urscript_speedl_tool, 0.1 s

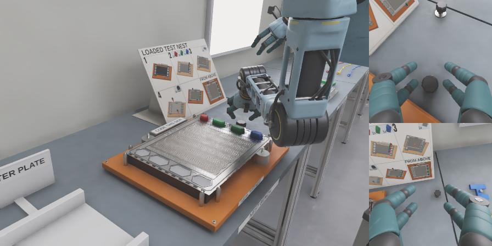R 308 177 1122, -44 76 47, 73 0 69, 50, tips 19 -33 131, 19 33 131, -19 33 131, -19 -33 131. L 228 384 958, 8 76 64, 99 0 -13, 46, tips 19 32 131, 19 -31 131, -19 -31 131, -19 32 131. Base. Camera 449, 2 41 91, 100 -4 0

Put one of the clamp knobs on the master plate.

speedl(in_tool([0.000, 0.000, 0.000, 0.00, 0.00, 0.00]), a=5) # right
rq_move(141) # right
set_thumb([0.000, 0.000, 0.000]) # right
set_index([0.000, 0.000, 0.000]) # right
set_middle([0.000, 0.000, 0.000]) # right
set_ring([0.000, 0.000, 0.000]) # right
speedl(in_tool([-0.040, -0.002, 0.046, 0.00, 0.00, 0.00]), a=5) # left
rq_move(146) # left
set_thumb([0.000, 0.000, 0.000]) # left
set_index([0.000, 0.000, 0.000]) # left
set_middle([0.000, 0.000, 0.000]) # left
set_ring([0.000, 0.000, 0.000]) # left
set_base([0.000, 0.000, 0.00])
